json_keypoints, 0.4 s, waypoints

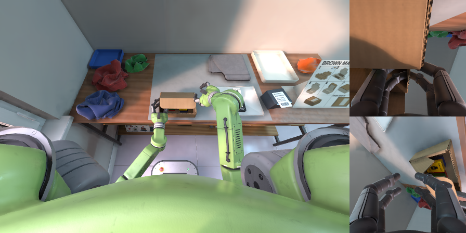R 484 -142 202, 70 14 -70, -65 54 -54, 30, tips 18 -23 147, 18 23 146, -18 23 147, -18 -23 147. L 495 86 107, 100 1 -2, -1 100 -1, 0, tips 18 8 143, 18 -4 142, -18 -5 143, -18 7 143. Base. Head 0 64. Camera 92 0 724, 44 0 -90, 0 -100 0
{"right": {"points": [400.4, -159.4, 286.6, 500.5, -155.5, 215.9, 467.9, -128.4, 189.1], "thumb": [18.4, -23.1, 146.6], "index": [18.4, 23.0, 146.4], "middle": [-18.4, 22.9, 147.0], "ring": [-18.4, -23.0, 146.7]}, "left": {"points": [375.2, 84.7, 108.4, 495.1, 96.2, 106.4, 495.3, 76.2, 106.6], "thumb": [18.3, 8.1, 142.8], "index": [18.4, -4.2, 142.1], "middle": [-18.4, -5.4, 142.6], "ring": [-18.4, 6.7, 142.6]}, "base": [0.0, 0.0, 0.000], "head": [0.001, 1.116]}

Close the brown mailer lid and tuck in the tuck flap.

{"right": {"points": [411.2, -117.3, 296.7, 498.2, -111.8, 209.9, 453.9, -93.9, 183.7], "thumb": [18.4, -25.1, 146.6], "index": [18.4, 25.9, 146.4], "middle": [-18.4, 24.4, 147.0], "ring": [-18.4, -25.0, 146.7]}, "left": {"points": [375.7, 84.7, 108.0, 495.6, 96.2, 106.0, 495.8, 76.2, 106.3], "thumb": [18.4, -13.9, 129.3], "index": [18.4, 23.9, 123.9], "middle": [-18.4, 27.0, 119.0], "ring": [-18.4, -27.3, 117.6]}, "base": [-0.1, 0.2, 0.000]}
